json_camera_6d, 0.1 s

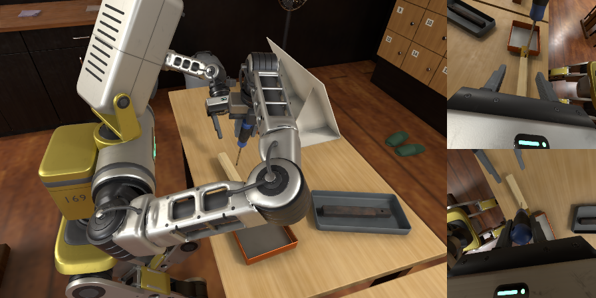R 58 -46 778, -11 60 79, 99 -1 14, 33. L 23 -52 930, 25 95 -20, -95 20 -23, 62. Base. Camera 732, 1 -74 -67
{"right": {"position": [0.058, -0.046, 0.778], "rotation": [-0.096, -0.801, 0.591, 0.989, -0.013, 0.144], "gripper": 0.033}, "left": {"position": [0.023, -0.052, 0.930], "rotation": [0.178, -0.243, -0.953, -0.952, 0.203, -0.230], "gripper": 0.062}, "base": [0.000, 0.000, 0.000]}

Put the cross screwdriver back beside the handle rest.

{"right": {"position": [0.061, -0.057, 0.786], "rotation": [0.018, -0.844, 0.536, 0.991, 0.087, 0.104], "gripper": 0.023}, "left": {"position": [0.034, -0.087, 0.911], "rotation": [0.164, -0.240, -0.957, -0.960, 0.186, -0.211], "gripper": 0.062}, "base": [0.000, 0.000, 0.000]}
